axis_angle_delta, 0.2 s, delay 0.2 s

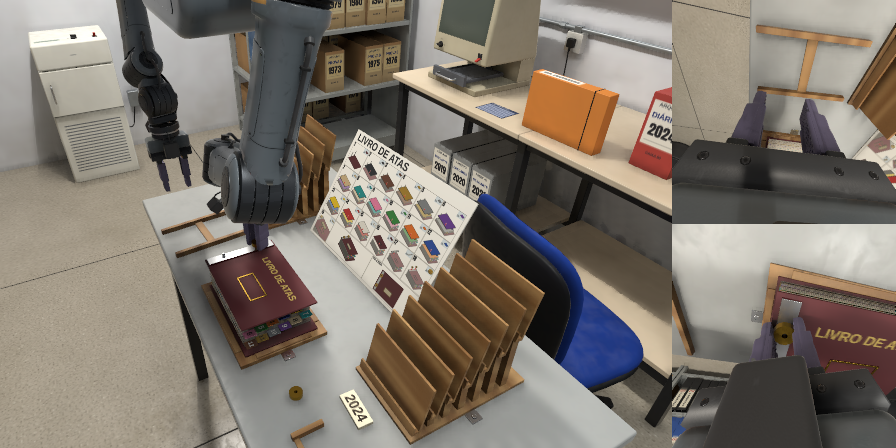R 48 78 110, 0 0 -100, 38 -92 0, 23. L -60 333 163, 0 -14 -99, 100 0 0, 41. Base. Camera -231 -797 773, 40 72 -57, 88 -48 0

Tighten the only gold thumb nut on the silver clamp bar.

right position: 0.0 0.0 -0.1; rotation: 0.00 0.00 -1.00 54.6; gripper: 0.0
left position: 0.0 0.0 0.0
base: 0.0 0.0 0.0
